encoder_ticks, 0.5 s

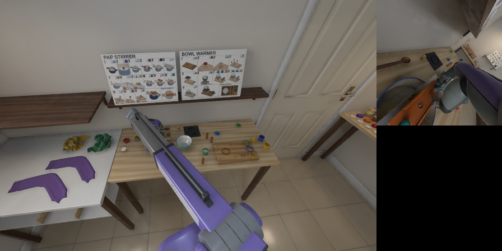R joints -11 85 280 -39 -99 97, 784 25 147, -13 -7 -99, 1 -100 7, 27, tips 15 27 122, 23 68 123, 6 69 123, -8 29 70, -17 30 61. Torso joints 708. Base. Camera 31 136 892, 66 -31 -69, -43 -90 0
1919,3015,280,1603,922,3151,27,15,27,122,23,68,123,6,69,123,-8,29,70,-17,30,61,708,0,0,2048

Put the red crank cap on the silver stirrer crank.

1919,3023,278,1603,916,3146,28,15,26,122,24,68,123,6,69,123,-8,31,77,-17,32,70,708,0,0,2048
